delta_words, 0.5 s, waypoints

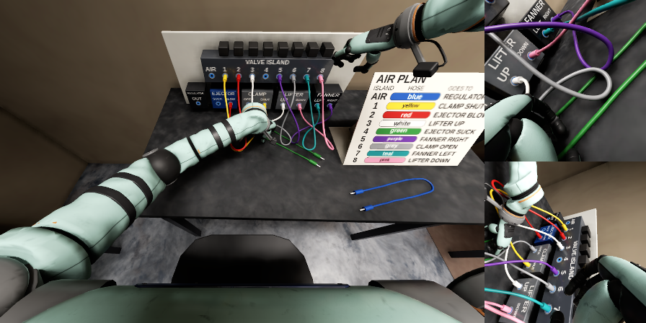R 270 229 423, 15 89 43, -90 -5 43, 14, tips 14 21 90, 14 57 91, 6 37 62. L 103 517 430, 0 100 0, -59 0 -81, 12, tips 14 -22 91, 14 -57 92, 5 -36 62. Base. Head 0 52. Camera 522, 0 85 53, 100 0 0

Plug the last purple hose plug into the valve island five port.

R right 0 open 1t500500500i500500500m500500500 L down 8 close 1t500500500i500500500m500500500 B500500500
